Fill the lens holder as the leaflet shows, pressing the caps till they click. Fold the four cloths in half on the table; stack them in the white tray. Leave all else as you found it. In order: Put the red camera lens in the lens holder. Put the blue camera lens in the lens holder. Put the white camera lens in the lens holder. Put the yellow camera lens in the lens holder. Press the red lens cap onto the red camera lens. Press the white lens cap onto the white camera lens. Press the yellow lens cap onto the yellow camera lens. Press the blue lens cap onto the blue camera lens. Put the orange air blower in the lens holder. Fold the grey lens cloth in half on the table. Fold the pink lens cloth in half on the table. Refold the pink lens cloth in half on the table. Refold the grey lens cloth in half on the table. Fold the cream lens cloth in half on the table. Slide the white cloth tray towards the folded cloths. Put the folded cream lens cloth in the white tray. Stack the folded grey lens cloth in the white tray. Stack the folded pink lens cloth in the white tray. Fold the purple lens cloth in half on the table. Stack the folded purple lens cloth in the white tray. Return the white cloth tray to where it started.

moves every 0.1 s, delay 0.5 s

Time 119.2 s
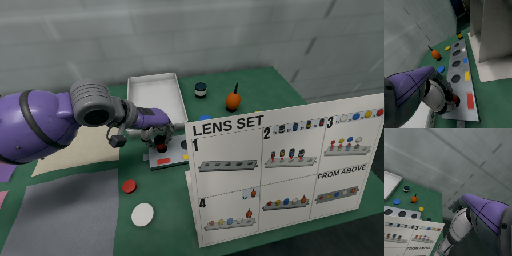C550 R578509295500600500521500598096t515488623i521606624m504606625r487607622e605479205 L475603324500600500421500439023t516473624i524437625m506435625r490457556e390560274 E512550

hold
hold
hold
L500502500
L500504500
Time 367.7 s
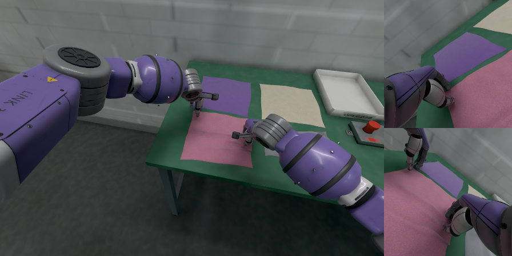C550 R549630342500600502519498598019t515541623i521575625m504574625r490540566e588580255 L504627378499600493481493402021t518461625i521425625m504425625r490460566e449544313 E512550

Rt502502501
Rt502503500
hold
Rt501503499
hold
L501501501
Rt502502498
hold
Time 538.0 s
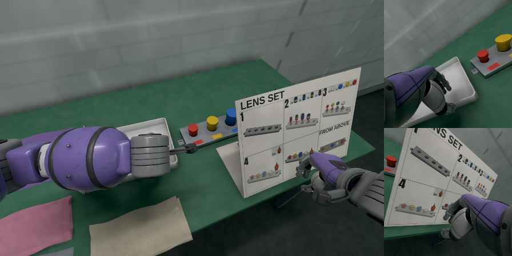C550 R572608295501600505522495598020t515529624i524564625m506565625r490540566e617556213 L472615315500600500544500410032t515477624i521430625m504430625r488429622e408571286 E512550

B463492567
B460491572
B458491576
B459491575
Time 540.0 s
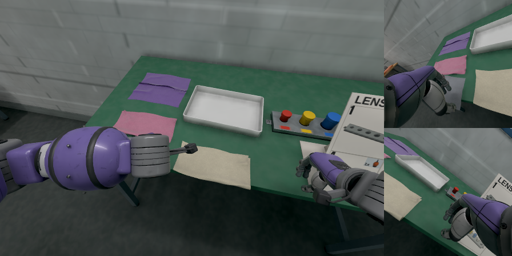C550 R572608295501600505522495598020t515529624i524564625m506565625r490540566e618556213 L472615315500600500544500410032t515477624i521430625m504430625r488429622e408571286 E512550

Lt500523502i501475502m501480502r501523482
Lt500530499i502473499m502470500r502531460
Lt500525497i502478496m502472498r502522452
Lr501507467
Lt500507498r500498485
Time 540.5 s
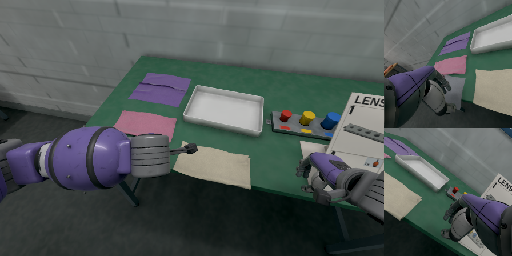C550 R572608295501600505522495598020t515529624i524564625m506565625r490540566e618556213 L472615315500600500544500410037t515479625i522425627m504428626r488431621e408571286 E512550

Lr500499494
Rt500499500i500502500m500502500 Lt500496501i500501500m501501500
R492504502502500499500t500493500i500507500m500507500 L504502500503504500500t500490501i500506500m500507500
R482509505506500499500t500487500i500512500m500512500 L509505500507510501500t500488501i500511500m500512500r500501499
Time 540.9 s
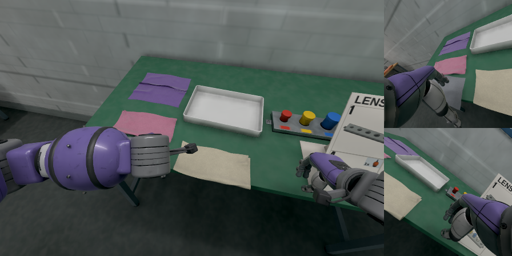C550 R572608295501600505522495598020t515529624i524564625m506565625r490540566e618556213 L472615315500600500544500410096t515510624i523398625m506396626r490460573e408571286 E512550

R475511506508500499500t500483500i500516500m500516500 L512507500509514501500t500487500m500512500
R474512506508500498500t500484500i500516500m500516500 L513507500509515501500t500490500i500509499m500512500
R475511506508500498500t500489500 L513506500509514501500t500495500i500505500m500505500
R475512506508500498500 L513506500509514501500t500497500i500504500m500505500
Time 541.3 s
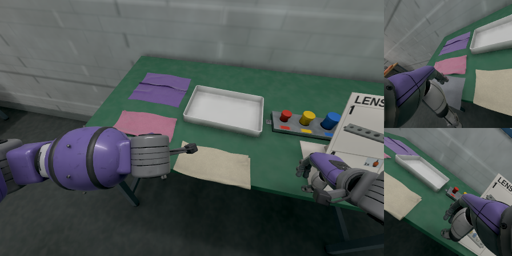C550 R571609296502600506522494597024t515528624i524567625m506567625r490540566e617557214 L472615315500600502542502409095t515508624i523399626m506396625r490459567e408571286 E512550

R476512506508500498500 L513507500509514501500t500499500
R474513505508499498500 L513508500509515501500e498499499
R475512506509499499500 L513508500509515501500e497498499
R476512506508500499500 L512507501510514501500e497499498
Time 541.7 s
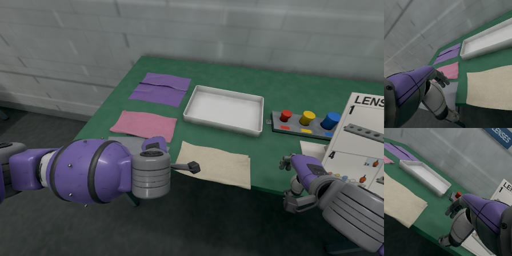C550 R560614299504598517521482596061t515509624i524585626m506585625r490540566e610571216 L478618315500599516522515404068t515494624i523411625m506411625r490460566e408572285 E512550

R475512506508500498500 L512507501510515500500e497500498
R474512506508500498500 L512507501509514500500e497500498
R481514504506500499500 L509511500506510501500
R492517502 L504516500
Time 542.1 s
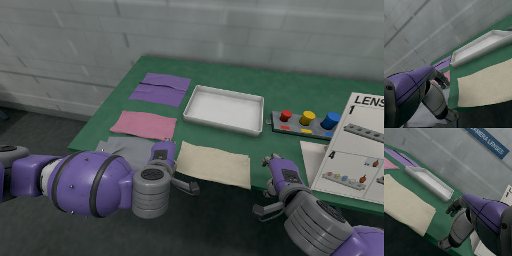C550 R550619302506595529520470593065t515507624i524587625m506587625r490540566e600583216 L484621316502596528500528404066t515493624i523413625m506413625r490460566e407573284 E512550

R499520500e498501498 L500520500
R500521499e499501499 L500519500500500499500
R500516500 L500516500
R500510500 L499511500
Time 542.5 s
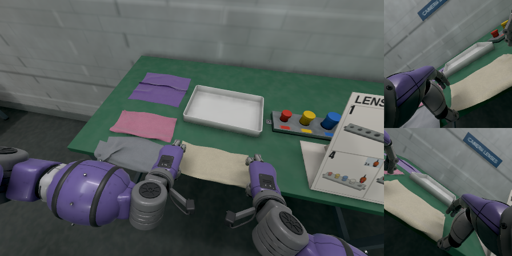C550 R540624305509592539519460589065t515507624i524587625m506587625r490540566e591591216 L489624317508592540482540410065t515493624i523413625m506413625r490460566e407573284 E512550

R500506500 L499508500
R500506500 L500508500
R500505499 L500505499
R499502498 L499502497
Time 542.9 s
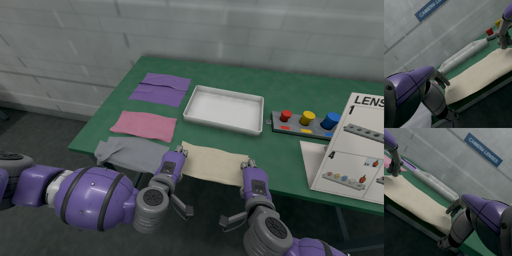C550 R539632305509591540519460589065t515507624i524587625m506587625r490540566e589592215 L489632317508591540481541411065t515493624i523413625m506413625r490460566e408576282 E512550

R499500497 L499502495
R499500497 L499501494
L499501494m500503500
R499501497 L499501495m500504500
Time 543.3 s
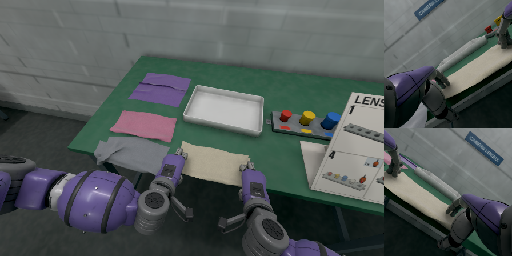C550 R539634305509591540519459589065t515507624i524587625m506587625r490540566e589593215 L489635317508591540481541411066t515493624i523413625m506412625r490460566e408577281 E512550

Rm501499501 L499501496
Li501501500m500505500
Rm501498501
Li500501500m500505500
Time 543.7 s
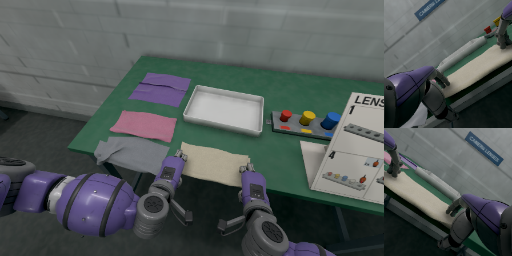C550 R539634304509591540519459589065t515507624i524587625m506588625r490540566e588593214 L488635315508591540482541411067t515493624i523413625m506411625r490460566e408577280 E512550

Rm500497500 L500501500m500506500
R500498501 L500498501e501497504
R500494502 L500494502
R502494506 L501494507
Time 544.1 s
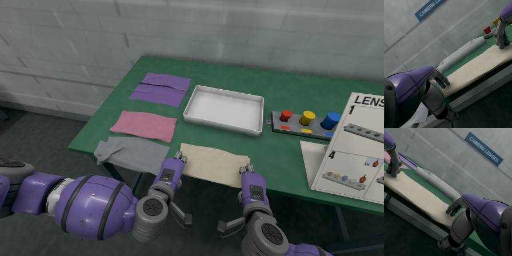C550 R539634303509591540519459589066t515507624i524587625m507588626r490540566e588593214 L488635314508591540481541411066t515493624i524413625m506411625r490460566e408577280 E512550

R503497511m500500499 L503497513m500499500
R503500514m500501500 L504499516m500497500
R503499515 L504500516
R502497510 L502497511499500500500m500498500
R501493504499499501500 L501493505
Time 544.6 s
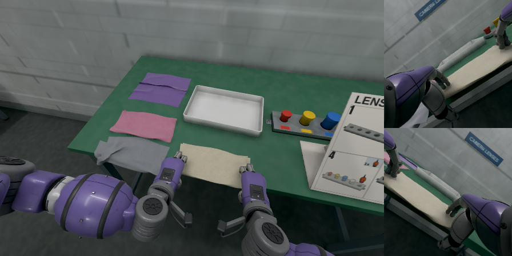C550 R539633304509591540519460589064t515507624i524587625m507586626r490540566e589593214 L488633314508591540481541411063t515493624i524413625m506416625r490460566e408576281 E512550

R500492501498500501500 L500492501498500501500m500499500
R500492501497500500500 L500492500497500501500
R500491501497500500500 L500492501
R500491501498500500500e504496506 L500492501498500500500e499493505
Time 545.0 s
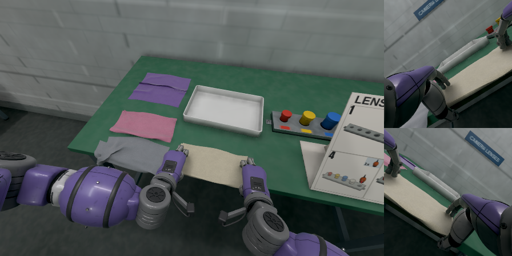C550 R540633309509591539519460589065t515507624i524587625m507586626r490540566e588593218 L490633321508591540481540410064t515493624i524413625m506414625r490460566e409575283 E512550

R500494500 L500494501
hold
hold
hold
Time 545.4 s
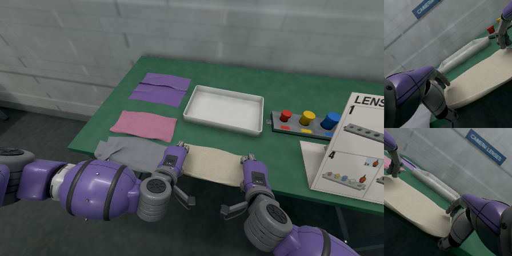C550 R540629310508593536519463591065t515507624i524587625m507587626r490540566e589592220 L490630321507593536481537409065t515493624i524413625m506413625r490460566e408574284 E512550

hold
hold
hold
hold
R500499499t500504500i500496500m500496500 L500498499t500496500i500504500m500504500
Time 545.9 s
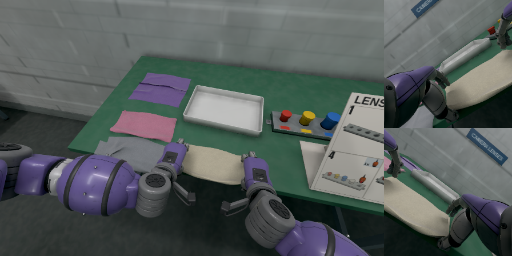C550 R540628310508593535519464591065t515507624i524587625m507587626r490540566e590592221 L490628322507593535481536409065t515493624i524413625m506413625r490460566e408572285 E512550

R500498499499500501500t500505500i500495500m500495500 L500497498499500500500t500495500i500505500m500505500
R500500498497500501500m500495500 L500498497497500501500t500495500i500505500m500505500
R499502498494500501500t500504500i500495500m500494500 L500500497495500501500t500495500i500505500m500505500
R499502498493500501500t500504500i500495500m500494500 L500502498493500501500t500496500i500505500m500505500
R499501497493500502500t500504500i500495500m500494500 L499503498493500502500t500496500i500505500m500505500
R500502497493500502500t500504500i500495500m500494500 L499502497493500502500t500496500i500505500m500505500
R500502497493500501500t500504500i500495500m500494500 L500502497493500501500t500496500i500505500m500505500
R500502498493500501500t500504500i500495500m500494500 L500502498493500501500t500496500i500505500m500505500
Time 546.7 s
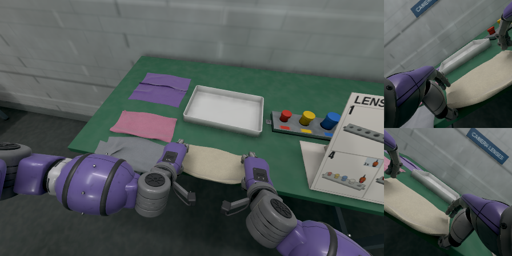C550 R540628309507594532520467592056t515511624i524582625m507582626r490540566e590591222 L490627321507594532481533408055t515489624i524418625m506418625r490460566e408572286 E512550

R499501498494500501500t500504500i500495500m500494500 L500502498494500501500t500496500i500505500m500505500
R499501499496500501500t500504500i500495500m500494500 L500501499496500501500t500496500i500505500m500505500
Rt500505500i500494500m500494500 Lt500496500i500505500m500505500
Rt500505500i500494500m500494500 L500500500t500496500i500505500m500505500
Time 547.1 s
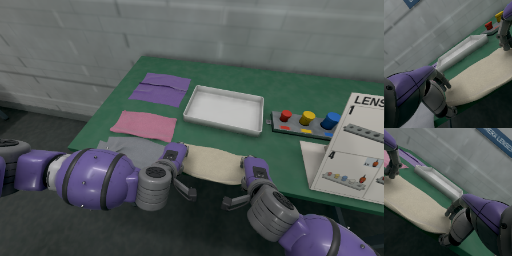C550 R540628308505597522520477595044t515516624i524576626m507574626r490540566e590591224 L489628319505597523480523405044t515484624i524425625m506424625r490460566e408570287 E512550

Rt500505500i500494500m500494500 Lt500495500i500505500m500505500
Rt500505500i500494500m500494500 Lt500495500i500505500m500505500
Rt500505500i500494500m500494499 Lt500495500i500505500m500505500
Rt500505500i500494500m500494499 Lt499495500i500505500m500505500
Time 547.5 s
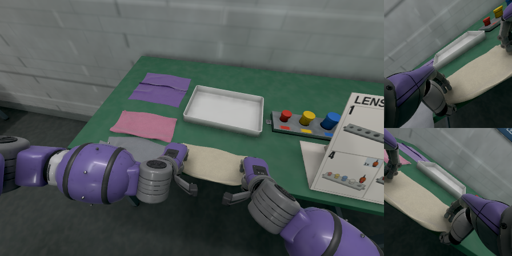C550 R539629307503599515521485597031t515521624i524569626m507566626r490540566e590591225 L489629318503599515480516403032t515479624i524432625m506431625r490460566e408570288 E512550

Rt500505500i500494500m500494500 Lt499495500i500505500m500505500
Rt500505500i500494500m500495500 Lt500495500i500505500m500505500
Rt500506500i500494500m500495500 Lt500495500i500505500m500505500
Rt500506500i500494500m500494500 Lt500495500i500505500m500505500
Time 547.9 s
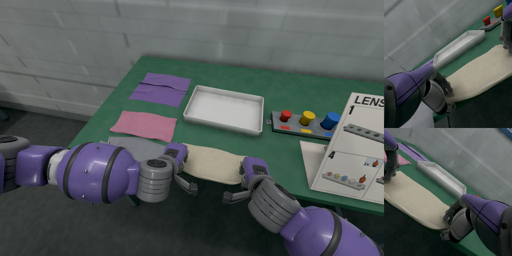C550 R539629307503599515521485597020t515526625i524562626m507559626r490540566e590591225 L489629318503599515480516403022t516474625i524437625m506437625r490460566e408570288 E512550

Rt500506500i500493499m500495500 Lt500495500i500505500m500505500
Rt500506500 Lt500495500i500506500m500505500
Rt499506499i500496498 Lt500495500i500506499m500506500
Rt499508499 Lt500494500i500505499m500506500
